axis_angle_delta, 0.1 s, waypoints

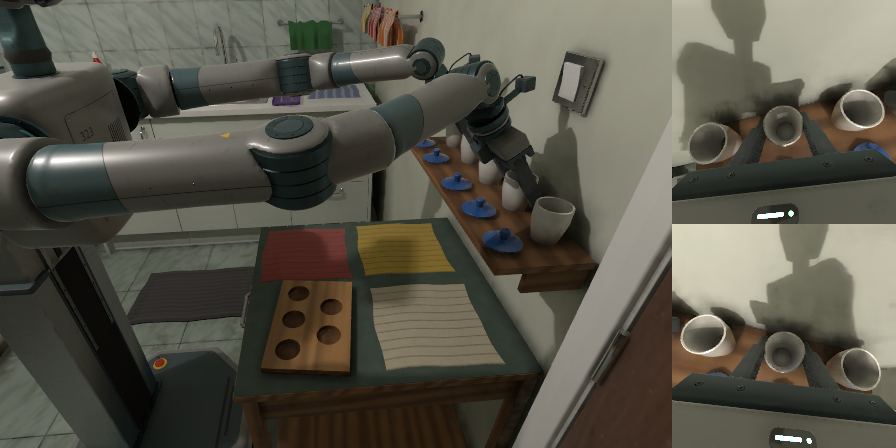R 946 -92 1084, 59 5 -81, 9 -100 0, 60. L 943 140 1086, 58 -6 -81, -9 -100 1, 60. Base. Camera 525 -715 1437, 6 84 -54, 100 -8 -2

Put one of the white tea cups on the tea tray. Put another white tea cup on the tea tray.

right position: 0.0 -0.1 0.0; rotation: -0.27 -0.90 -0.35 0.5; gripper: 5.6
left position: 0.0 0.0 -0.1; rotation: 0.96 -0.20 0.21 0.5; gripper: 5.6
base: 0.0 0.0 0.0
